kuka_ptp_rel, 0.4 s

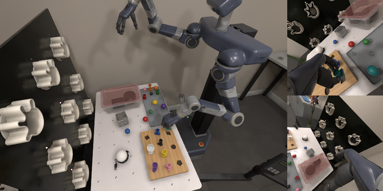R joints 23 110 -35 56 72 -109 3, 552 -150 571, 0 0 -100, 85 52 0, 96, tips 15 -12 123, 21 106 124, 4 106 125, -13 107 122, -28 104 102. L joints -67 -29 75 125 28 -77 5, 382 276 104, -1 0 -100, -100 5 1, 19, tips 15 -30 124, 24 -64 125, 6 -63 125, -11 -43 56, -22 -41 52. Torso joints 617. Base. Camera 605 750 881, -10 -70 -70, -99 17 -3

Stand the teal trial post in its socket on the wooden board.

L: PTP_REL {A1 5.05, A2 -1.86, A3 -4.06, A4 -3.84, A5 3.04, A6 6.45, A7 -4.79}
L: GRIP(4.0)
